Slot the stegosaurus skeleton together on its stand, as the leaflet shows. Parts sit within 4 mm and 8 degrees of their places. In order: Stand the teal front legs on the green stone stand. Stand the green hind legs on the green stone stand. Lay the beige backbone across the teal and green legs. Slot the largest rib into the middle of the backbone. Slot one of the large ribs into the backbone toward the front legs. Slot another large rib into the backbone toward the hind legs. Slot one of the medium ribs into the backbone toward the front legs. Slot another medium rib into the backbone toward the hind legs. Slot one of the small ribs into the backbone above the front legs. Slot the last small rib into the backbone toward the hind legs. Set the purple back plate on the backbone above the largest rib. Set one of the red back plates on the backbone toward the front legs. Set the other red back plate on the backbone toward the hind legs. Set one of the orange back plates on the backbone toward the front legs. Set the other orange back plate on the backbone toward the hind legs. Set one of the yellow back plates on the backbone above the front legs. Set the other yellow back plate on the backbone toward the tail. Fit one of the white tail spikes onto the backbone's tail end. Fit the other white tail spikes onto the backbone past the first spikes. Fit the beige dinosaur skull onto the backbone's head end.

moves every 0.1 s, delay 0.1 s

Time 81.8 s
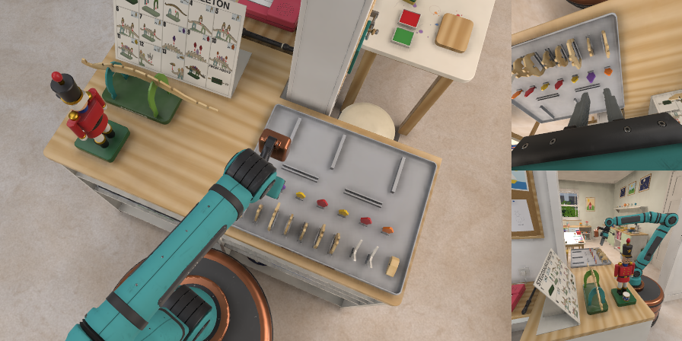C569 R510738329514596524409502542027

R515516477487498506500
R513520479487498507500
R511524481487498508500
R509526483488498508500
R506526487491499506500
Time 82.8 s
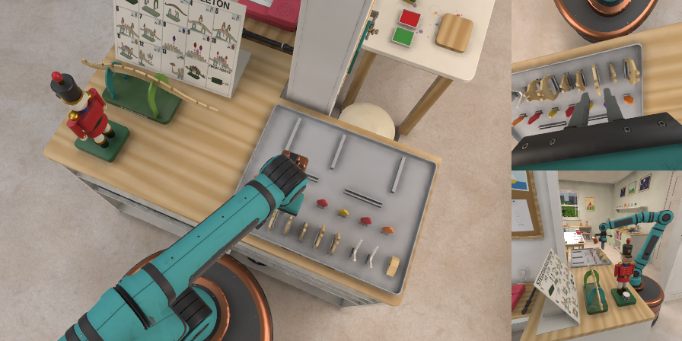C569 R517753317500600500407500538027

hold
hold
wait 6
R499503500
R498507499500501500503
R498512499
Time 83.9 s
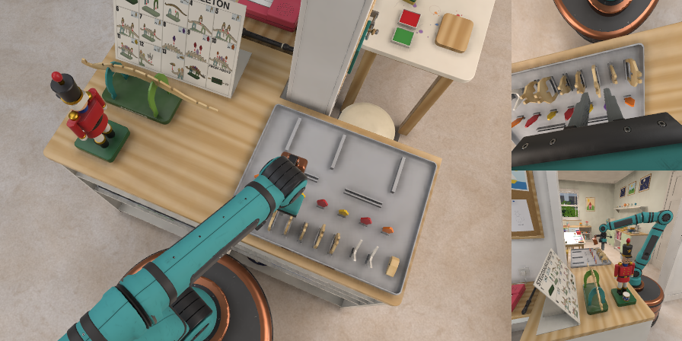C569 R517755317500600500407500538027

R498516499500501499494
R499518499
R499518499
R500515499
R500512499
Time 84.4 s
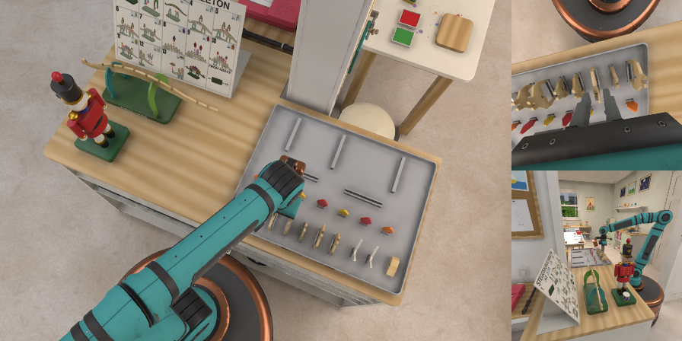C569 R516761317500600500408500539024

hold
R499503499500500500503
hold
R500499500500500500476
R500499500
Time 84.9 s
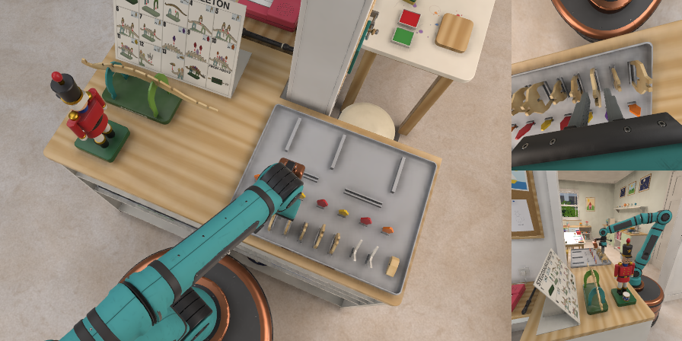C569 R516765317500600500408500539027

hold
hold
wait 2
R499491499
R499483500
R498471502
